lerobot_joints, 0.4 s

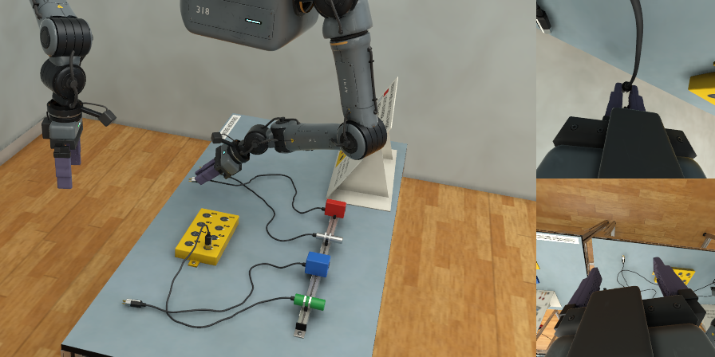R joints 98 23 -113 87 -70 8 -144, 531 -133 325, 0 1 -100, -88 -47 -1, 94. L joints 3 22 -114 95 38 -25 -159, -2 -107 70, 23 -71 -67, 87 45 -18, 15. Torso joints 676. Base. Camera 1582 741 1069, -81 -33 -48, -42 91 8
{"right_j1.pos": 97.7, "right_j2.pos": 23.0, "right_j3.pos": -112.8, "right_j4.pos": 86.8, "right_j5.pos": -69.9, "right_j6.pos": 8.3, "right_j7.pos": -144.2, "right_grip.pos": 100, "left_j1.pos": 2.9, "left_j2.pos": 22.4, "left_j3.pos": -114.4, "left_j4.pos": 95.1, "left_j5.pos": 37.6, "left_j6.pos": -25.3, "left_j7.pos": -159.4, "left_grip.pos": 16, "t1.pos": 675.5, "forward.pos": 0.0, "left.pos": 0.0, "turn_left.pos": 0.0}

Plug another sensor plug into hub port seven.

{"right_j1.pos": 97.7, "right_j2.pos": 22.9, "right_j3.pos": -112.8, "right_j4.pos": 86.8, "right_j5.pos": -69.9, "right_j6.pos": 8.3, "right_j7.pos": -144.2, "right_grip.pos": 100, "left_j1.pos": -0.3, "left_j2.pos": 31.4, "left_j3.pos": -103.3, "left_j4.pos": 106.5, "left_j5.pos": 28.3, "left_j6.pos": -27.9, "left_j7.pos": -126.5, "left_grip.pos": 0, "t1.pos": 675.5, "forward.pos": -0.1, "left.pos": 0.0, "turn_left.pos": 0.0}
